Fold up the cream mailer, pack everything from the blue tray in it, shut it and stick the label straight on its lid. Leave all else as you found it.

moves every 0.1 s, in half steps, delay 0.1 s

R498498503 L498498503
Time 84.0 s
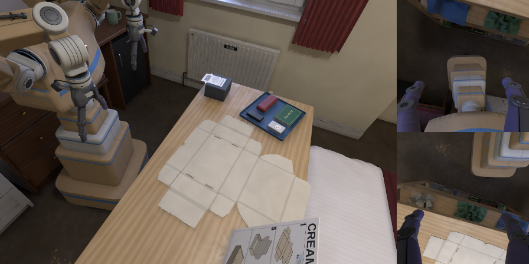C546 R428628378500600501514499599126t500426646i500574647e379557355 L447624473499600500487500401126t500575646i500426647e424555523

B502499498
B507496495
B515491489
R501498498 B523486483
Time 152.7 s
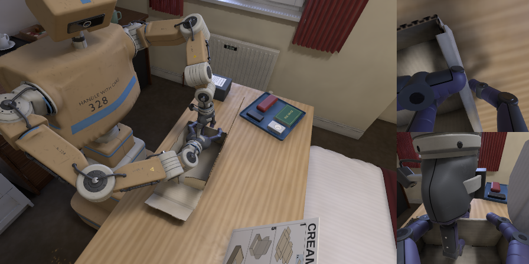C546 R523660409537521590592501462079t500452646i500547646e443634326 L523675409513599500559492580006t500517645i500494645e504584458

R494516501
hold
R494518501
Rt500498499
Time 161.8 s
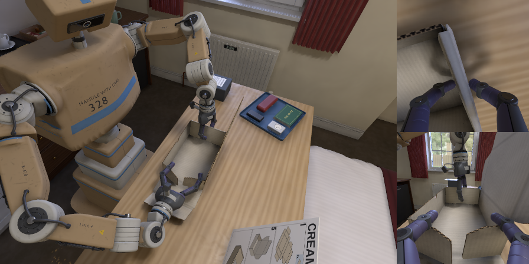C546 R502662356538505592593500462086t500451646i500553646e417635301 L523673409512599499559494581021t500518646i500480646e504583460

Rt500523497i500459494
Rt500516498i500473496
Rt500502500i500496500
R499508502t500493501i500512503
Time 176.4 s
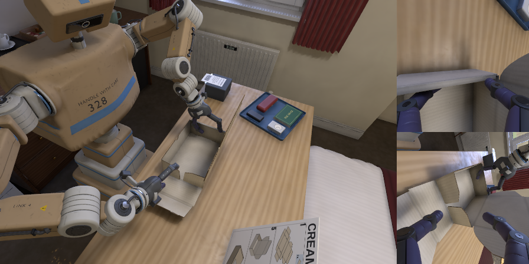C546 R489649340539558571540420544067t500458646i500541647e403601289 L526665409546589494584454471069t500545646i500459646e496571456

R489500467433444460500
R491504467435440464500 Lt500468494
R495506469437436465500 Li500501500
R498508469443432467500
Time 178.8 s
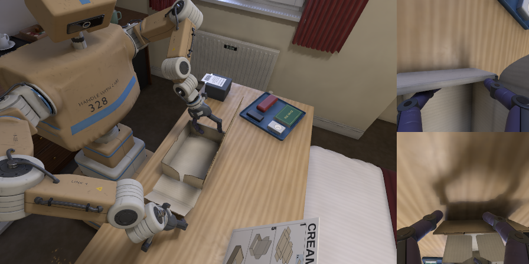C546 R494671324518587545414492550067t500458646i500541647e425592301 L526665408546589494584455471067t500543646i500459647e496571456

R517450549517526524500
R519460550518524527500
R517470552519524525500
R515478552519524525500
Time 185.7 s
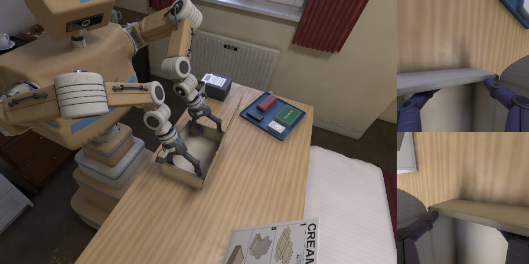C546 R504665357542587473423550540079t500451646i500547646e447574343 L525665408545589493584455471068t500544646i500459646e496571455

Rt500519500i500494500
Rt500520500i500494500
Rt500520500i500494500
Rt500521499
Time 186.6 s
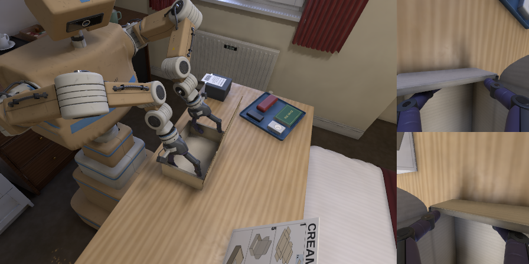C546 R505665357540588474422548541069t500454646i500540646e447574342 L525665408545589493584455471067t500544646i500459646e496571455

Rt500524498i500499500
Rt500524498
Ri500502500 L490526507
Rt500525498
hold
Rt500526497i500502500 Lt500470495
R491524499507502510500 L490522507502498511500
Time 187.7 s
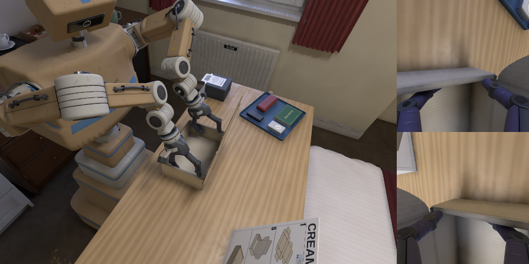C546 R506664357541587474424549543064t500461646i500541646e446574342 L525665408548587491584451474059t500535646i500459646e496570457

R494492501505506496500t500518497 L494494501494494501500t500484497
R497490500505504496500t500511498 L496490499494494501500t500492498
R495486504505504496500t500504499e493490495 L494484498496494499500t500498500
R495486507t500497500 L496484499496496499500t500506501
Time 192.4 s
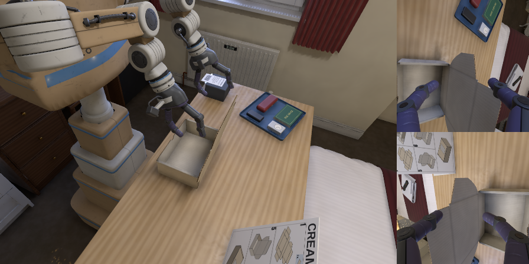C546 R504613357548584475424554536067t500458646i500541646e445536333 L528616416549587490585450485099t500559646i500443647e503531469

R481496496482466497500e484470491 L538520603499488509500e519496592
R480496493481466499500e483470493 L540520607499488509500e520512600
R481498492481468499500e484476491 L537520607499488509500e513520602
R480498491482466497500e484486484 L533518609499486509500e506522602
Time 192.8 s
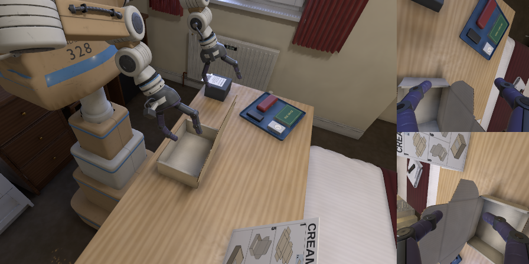C546 R500613355555580476420559510067t500458646i500541646e441529332 L536620438544590493589456493106t500562646i500439646e506532489

R480498491482466497500 L530518610499486509500
R480498491482468497500 L525518606499486509500
R480498491482468497500 L523520609500486510500
R481498489482468497500 L521516613499486509500
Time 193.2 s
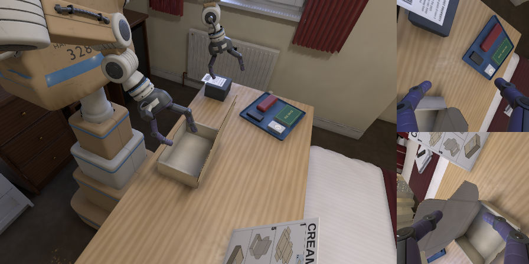C546 R498613354562576480421560486067t500458646i500541646e439528328 L541625458539592495592461502106t500562646i500439646e506536506

R479498488481466499500e482514460 L518512616499486509500
R480498491481466499500 L513512610499486509500
R483498490482466497500 L509514605499486509500
R483500490482468497500 L506518609499486509500
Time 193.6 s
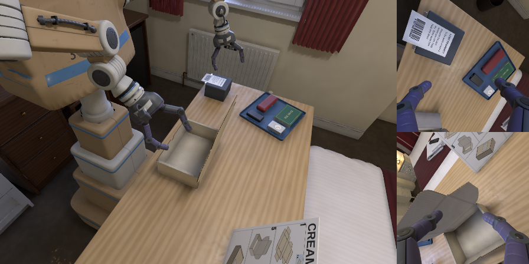C546 R494613352567573486430557456067t500458646i500541646e434530319 L545629484532595497594469513106t500562646i500439646e498544529

R481500492482468497500 L502518612500486510500
R481498492482466497500 L496518613500486510500
R481498489482466497500 L489518612499486509500
R482498487482466497500 L481520614499486509500
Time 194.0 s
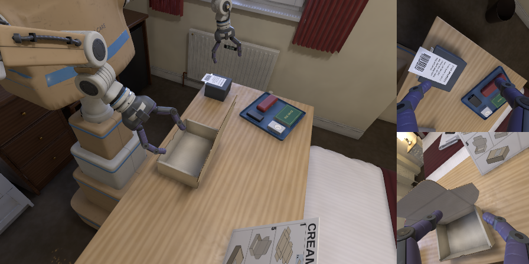C546 R491614350571570493444550434067t500458646i500541646e428534311 L545633508525597498594476522106t500562646i500439646e489551541

R481498489482468497500 L476520613500486507500
R481498489482466497500 L474520614501484508500
R481496489482466497500 L469518610500484510500
R481496489482466497500 L465516605499486509500
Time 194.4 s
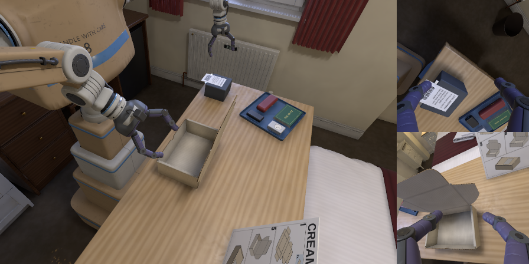C546 R488613348573569501462541417067t500458646i500541646e418539301 L539638531518598500593483532106t500562646i500439646e479557549

R483498490482466497500 L463516604500486507500
R484500488482466497500 L460518604501486508500
R484500488482466497500 L457518602501486508500
R484498488482466497500e453514479 L451518600500486510500
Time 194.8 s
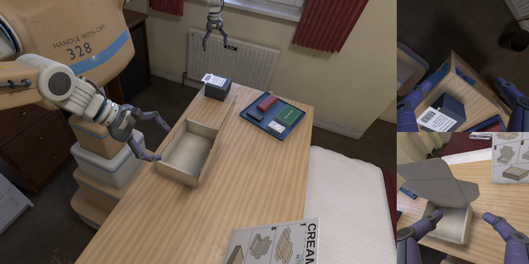C546 R485614346572568510484530406067t500458646i500541646e407545294 L531643553512599500590489541106t500562646i500439646e472562554

R481498489481466499500 L447520600500486510500
R480496491481466499500 L444522603501486508500
R481496492482466497500 L446518597501488508500
R483498490482466497500 L442514596501488508500
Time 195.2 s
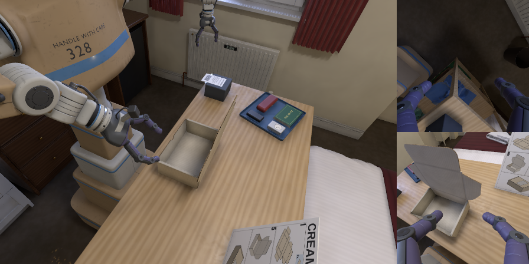C546 R481613345570569518508517402067t500458646i500541646e398547291 L520648573506600499587496550106t500562646i500439646e470563555

R485500487482466497500 L444512590500488507500
R485498487482466497500 L451514580500488507500
R487498491486472500500 L466510559501492506500e544510472
R493498495493486500500 L482504529e524514483
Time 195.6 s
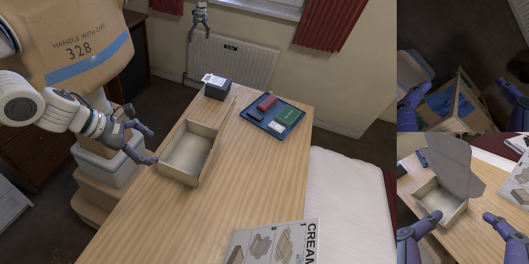C546 R479614343566571525530505405067t500458646i500541646e392548289 L510651590500600498583501556107t500562646i500439646e477563551

R497498498
hold
R496498499500500500500
hold
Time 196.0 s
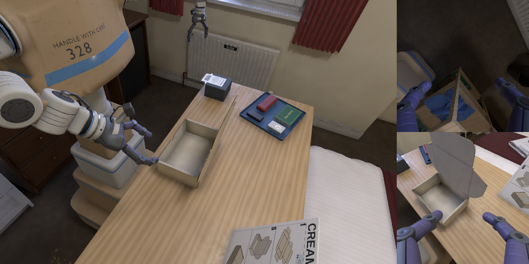C546 R478614343566571525532504405067t500458646i500541646e392548289 L510651591500600499582501557107t500562646i500439646e478564550

hold
R497498498 L498494496
hold
R497498498
hold
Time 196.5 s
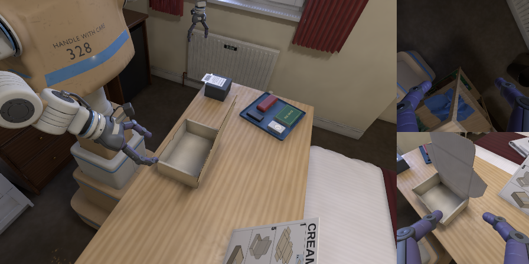C546 R478614343566571525532504405067t500458646i500541646e392548289 L510651591500600499582501557107t500562646i500439646e478564550

hold
B500500498
B498503494
B495506486
B492510478
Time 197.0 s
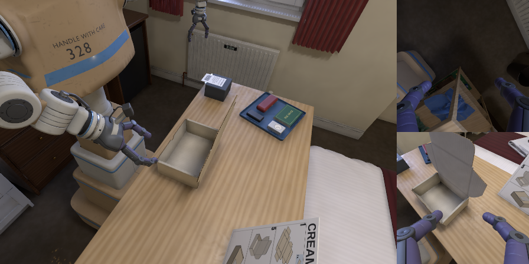C546 R477614342566571525531505405067t500458646i500541646e389548291 L512651590500600499583500556107t500562646i500439646e480564550

B489514469
B486517462
B484520454
B482523448
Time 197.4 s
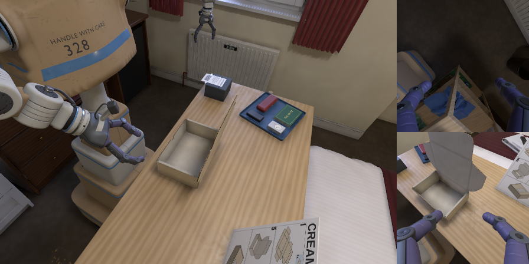C546 R469614343568571519523504403067t500458646i500541646e378548298 L522651587500600499587501549107t500562646i500439646e487564550

B479527441
B477530434
B476532429
B475534425
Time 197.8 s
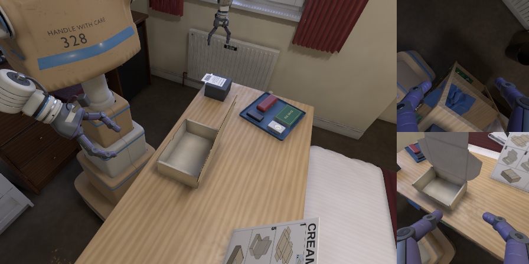C546 R448614348570571506504504400067t500458646i500541646e347548325 L548651577500600499595501531107t500562646i500439646e509564547

B473537420
B472538418
B472538416
B471540412
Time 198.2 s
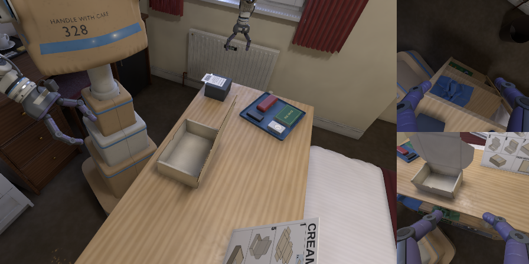C546 R426614359570571490481504402067t500458646i500541646e322548360 L575651559500600499600501509107t500562646i500439646e531564538

B471540413
B470541412
B471540413
L497496500 B471540413
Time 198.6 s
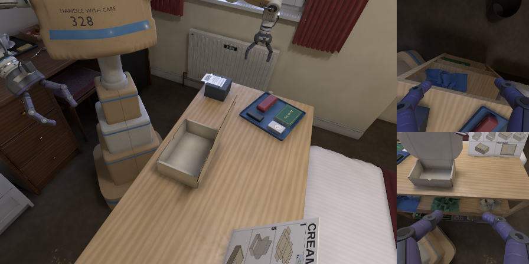C546 R405614376565571473457504410067t500458646i500541646e304548403 L600651533499600499599501484107t500562646i500439646e551564523

B472538416
B473536421
B474535423
B476533428
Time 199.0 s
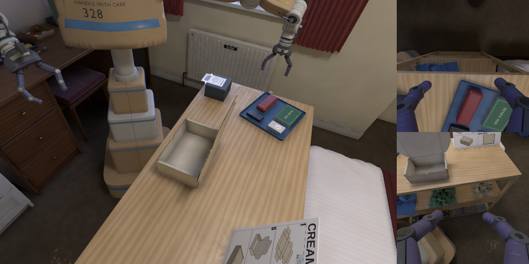C546 R389614396557571458437504422067t500458646i500541646e298549446 L616651502499600499592501461107t500562646i500439646e566564506

B478530435
B479527441
B481524447
B484520454
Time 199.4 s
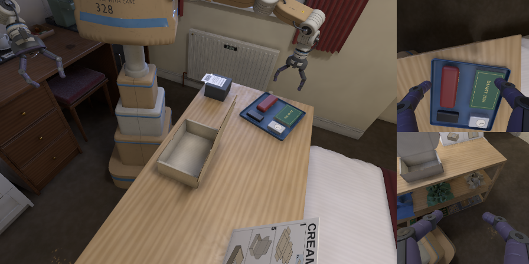C546 R382614414548571448424504435067t500458646i500541646e300549479 L623651477499600500583501444107t500562646i500439646e575564490

B487517461
B489514469
B492511477
B494507485
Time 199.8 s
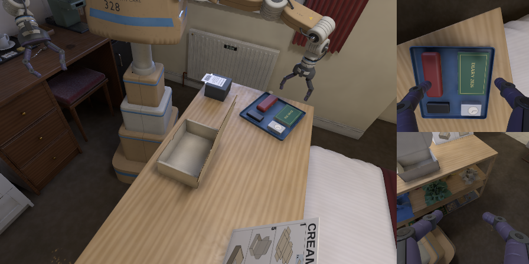C546 R378614425542571444417504444067t500458646i500541646e304549496 L625651462499600500577501436107t500562646i500439646e578564481

B497503493
hold
hold
hold
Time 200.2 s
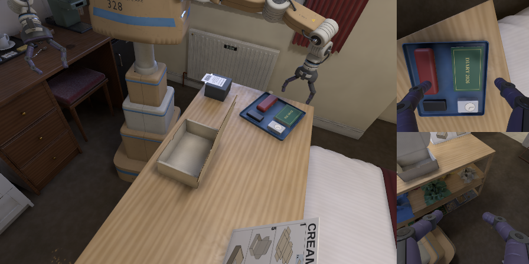C546 R378614428541571443416504445067t500458646i500541646e305549498 L626651459499600500576501434107t500562646i500439646e579564480

hold
L497522500t500499500i500501500
L493546495
L492556494
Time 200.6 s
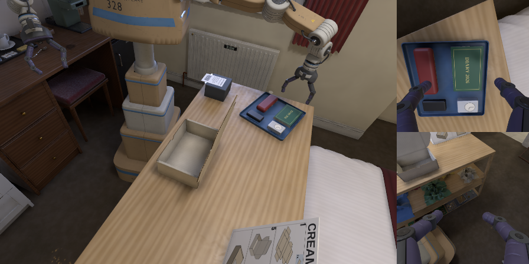C546 R378614428541571443416504445067t500458646i500541646e305548498 L626654459499600500576501435106t500561646i500439646e579565480

L492554494498502499500
L493554493
L493554493
L493546495
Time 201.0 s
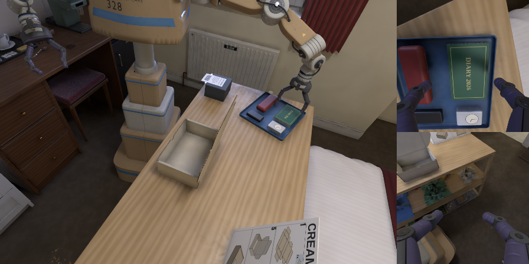C546 R378614427541571443416504445067t500458646i500541646e305548498 L624667457499600500575501434105t500561646i500439646e578570478

L497534498
L500524500
L499514502
L493506507
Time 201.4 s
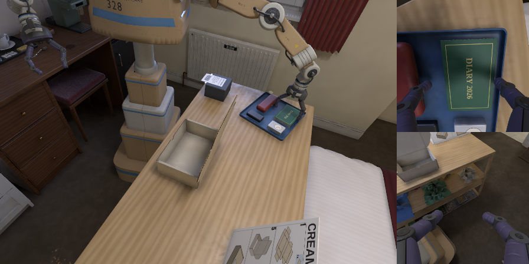C546 R378614427541571443416504445067t500458646i500541646e305548498 L624674456499600499575501434105t500561646i500439646e576574477

L486502512
L482500514
L484498513
L491492509t500497500
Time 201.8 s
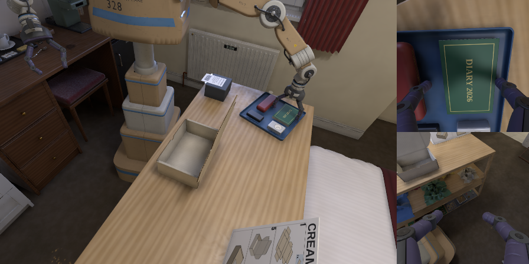C546 R378614428541571443416504445067t500458646i500541646e305548498 L621675458499600499575500434106t500562646i500439646e578571480

L499490504
L506494495t500499500
L513500489
L510508490t500501500
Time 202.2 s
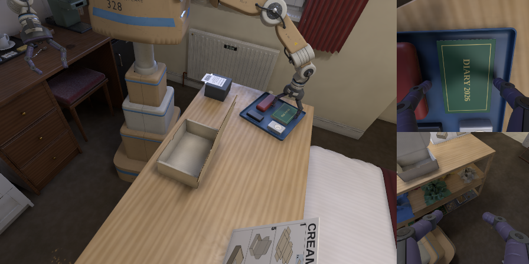C546 R378614428541571443416504445067t500458646i500541646e305548498 L622675458499600499575500434104t500560646i500439646e577573479

L504514498
L498510503
hold
hold
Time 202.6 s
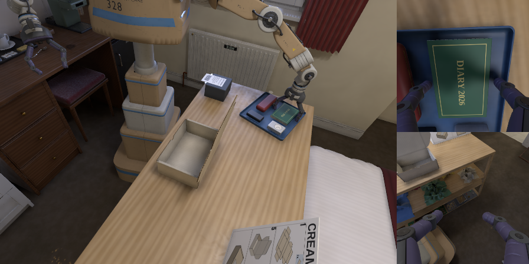C546 R378614427541571443416504445067t500458646i500541646e305548498 L623677457499600499575500434104t500561646i500440646e576576477

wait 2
Li500500501
Lt500488500i500513500
L499496502
Lt500490500
L499496502t500495500i500501500
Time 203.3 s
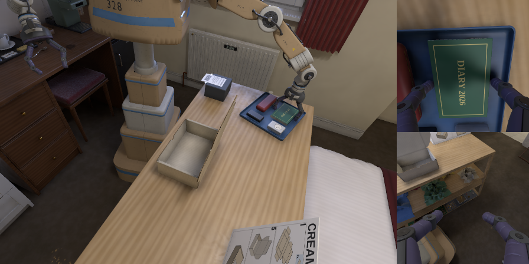C546 R378614427541571443416504445067t500458646i500541646e305548498 L623677457499600499575500434087t500552646i500448646e576576477

Lt500501501i500510501
Lt500494501i500520500
L499478502t500488501i500530498
L498446499t500485500i500525498
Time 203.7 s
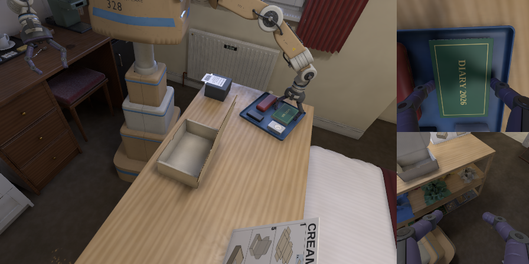C546 R378614427541571443416504445067t500458646i500541646e305548498 L623677457499600499575500434085t500553647i500451647e576575478

L488418499t500479499i500527497
L472410498500498500500
L445424498502496501500
L417444493503494502500t500481499
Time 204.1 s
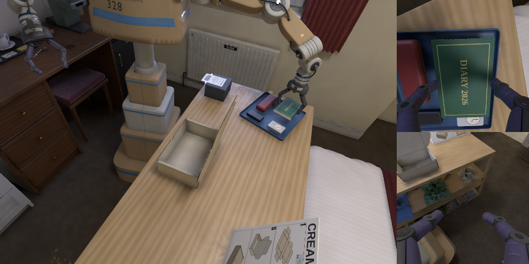C546 R378614427541571443416504445067t500458646i500541646e305548498 L620662456500600498576499435084t500553646i500452647e581564487

L399466490502494501500
L390478486500492500500
L389486487500492503500
L388490489500492503500
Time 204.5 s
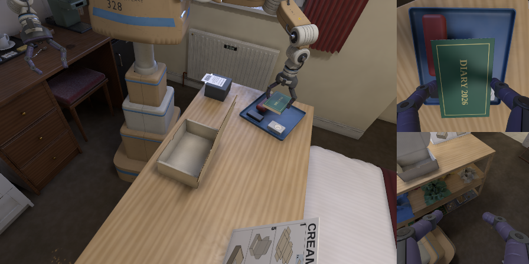C546 R378614427541571443416504445067t500458646i500541646e305548498 L600656453501600499579499438084t500553646i500452647e582562498

L383490488500492503500
L386488488500492503500
L387488484500490503500
L389490483500490503500
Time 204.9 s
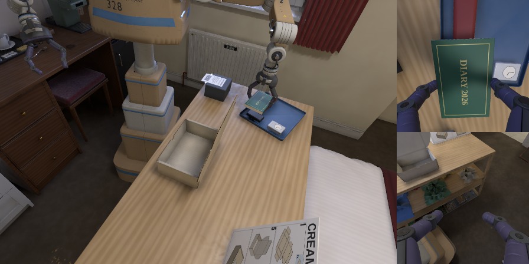C546 R378614427541571443416504445067t500458646i500541646e305548498 L577654450500600499582499443084t500553646i500452647e582562497

L386492481499492502500
L389490483499492502500
L388488482500492503500
L385488480500492503500
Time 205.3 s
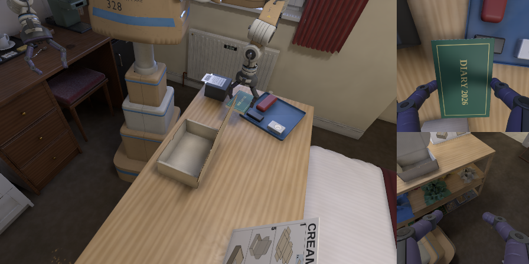C546 R378614427541571443416504445067t500458646i500541646e305548498 L555653446500600499586499448084t500553646i500452647e580562484

L388492472500492503500
L393494464502492501500e453496393
L405494450502492501500e442492395
L421492432500494500500e436484403
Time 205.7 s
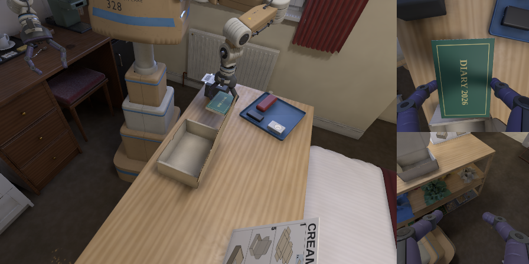C546 R378614427541571443416504445067t500458646i500541646e305548498 L532652439500600499588500453084t500553646i500452647e571562463

L440494418499494502500e437484419
L452496402e434488424
L460498398499496502500e431496434
L463498400e430500440
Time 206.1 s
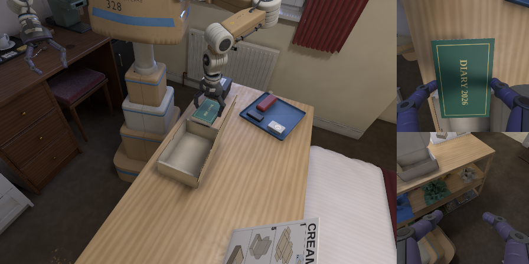C546 R378614427541571443416504445067t500458646i500541646e305548498 L520652420500600500590500457084t500553646i500452647e557559447

L463500403498496499500e420502443
L462502405498496499500e412504445
L461502406498496499500
L462500402497496500500
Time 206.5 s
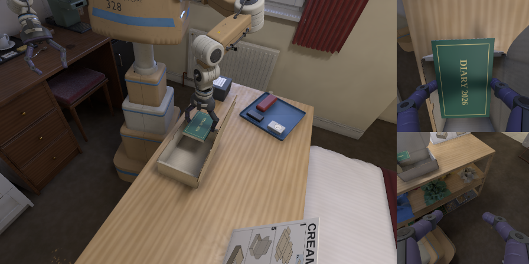C546 R378614427541571443416504445067t500458646i500541646e305548498 L512653400500600501591501459084t500553646i500452647e539560436

L468498411
L472498426498498499500
L479496451497498498500
L489496477
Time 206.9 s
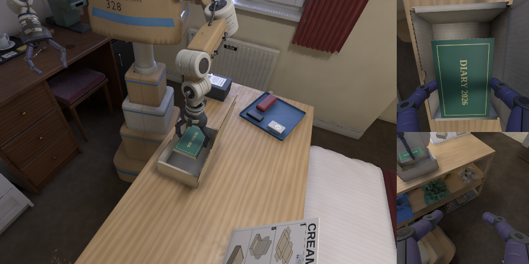C546 R378614427541571443416504445067t500458646i500541646e305548498 L505653382499600501592501461084t500553646i500452647e516563430

hold
hold
L504496505
L501512506
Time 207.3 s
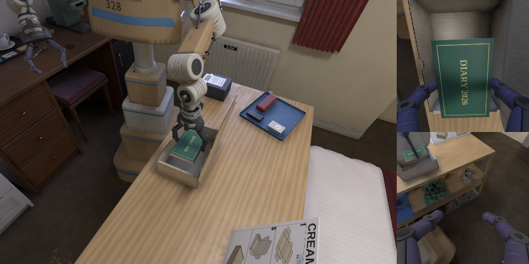C546 R378614428541571443416504445067t500458646i500541646e305548498 L504653380500600499592500462084t500553646i500452647e515564430

L501540506
L498562506499500502500
L497572505
L498568503
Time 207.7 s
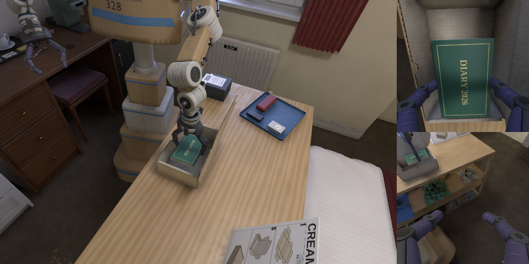C546 R377614427541571443416504445067t500458646i500541646e305548498 L504662380499600499592500462084t500553646i500452647e509573431

L498560499
L500546500
L500532503e500524507
L503520507e509508501
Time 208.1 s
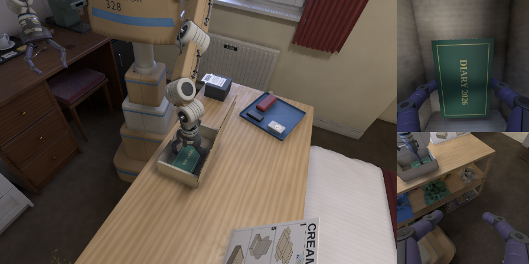C546 R377614427541571443416504445067t500458646i500541646e305548498 L503674379499600499592500462084t500553646i500452647e503582434

L503506507e504502501
Le502500501
hold
hold
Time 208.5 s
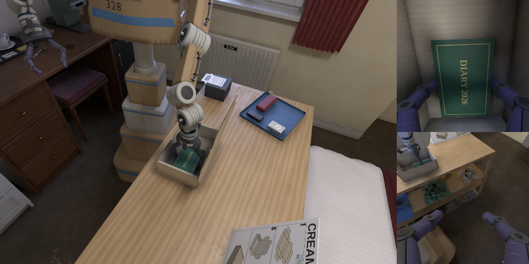C546 R377614428541571443416504445067t500458646i500541646e305548498 L503677379499600499592500462084t500553646i500452647e504582434

Lt500490500i500514499
L501496506t500501500i500500501
Lt500502500i500498500
Lt500504500i500496500
L501496506t500509500i500490500
Lt500507500i500490500
Lt500503500i500493500
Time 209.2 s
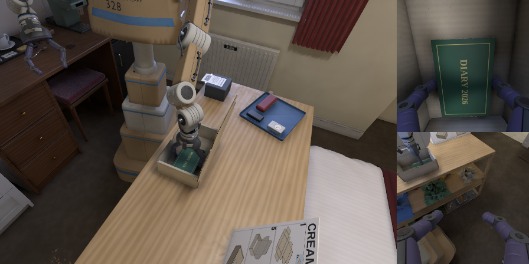C546 R377614427541571443416504445067t500458646i500541646e305548498 L503677379499600499592500462098t500560646i500445647e504582434

Lt500498500
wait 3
L502494504
L502488504
L502482504
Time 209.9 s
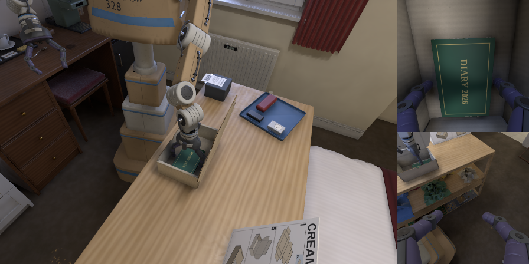C546 R377614427541571443416504445067t500458646i500541646e305548498 L503677379499600499592500462102t500560646i500441647e504582434

L505462506
L505434511
L503410510
L503398510
